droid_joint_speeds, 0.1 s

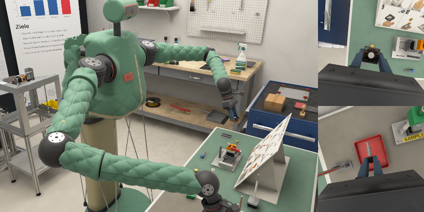R joints 70 62 -81 90 -114 60 35, 891 -514 105, 42 -2 -91, -4 -100 0, 14. L joints 71 68 -85 128 -126 71 61, 668 303 151, 43 -4 -90, -9 -100 0, 41. Torso joints 774. Base. Camera 1040 -1224 900, -46 79 -41, 86 51 1

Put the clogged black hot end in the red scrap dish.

[-0.15, -0.07, -0.02, -0.10, -0.10, -0.15, 0.04, 0.92, 0.00, 0.00, 0.00, 0.00, 0.00, 0.00, 0.00, 0.68, 0.001, 0.000, 0.000, 0.00]
